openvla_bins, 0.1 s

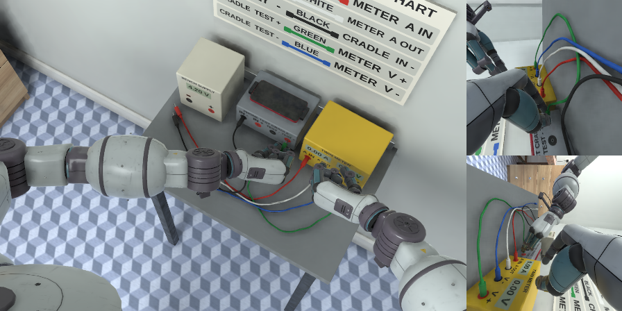R 230 34 1234, 12 -57 81, -98 -18 2, 16, tips 21 33 153, 23 83 155, 8 55 93. L 122 -13 1368, 41 -48 77, -89 -39 23, 0, tips 22 -45 153, 24 -71 156, 9 -56 80. Base. Camera 1290, 0 -42 -91

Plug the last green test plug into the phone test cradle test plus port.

128 128 128 128 128 128 35 128 128 128 128 128 128 128 128 128 128 128 128 128 128 128 0 128 128 128 128 128 128 128 128 128 128 128 128
